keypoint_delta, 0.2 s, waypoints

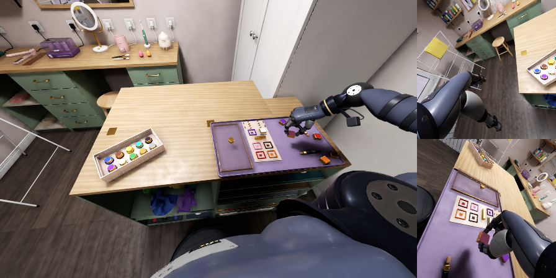R 353 452 396, 0 100 0, -96 0 29, 13, tips 15 26 124, 16 64 125, 7 44 64, -10 41 57, -22 41 52. L -514 223 73, 0 100 0, 60 0 -80, 96, tips 15 12 123, 21 -106 124, 4 -106 125, -13 -107 122, -28 -104 102. Camera 533, 0 78 62, 100 0 0

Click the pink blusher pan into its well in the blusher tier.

R447494492488501507511501493t501512497i502489497m500500499r500500500l500500500 L500500500
